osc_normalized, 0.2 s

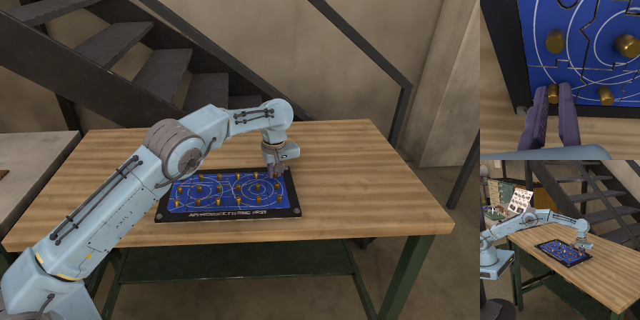R 742 34 31, 1 1 -100, -91 40 0, 13. Base. Camera 178 -485 594, 54 63 -56, 75 -66 -3

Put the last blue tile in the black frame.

[0.001, 0.001, -0.009, 0.000, 0.000, 0.000, 0.25, 0.000, 0.000, 0.000]
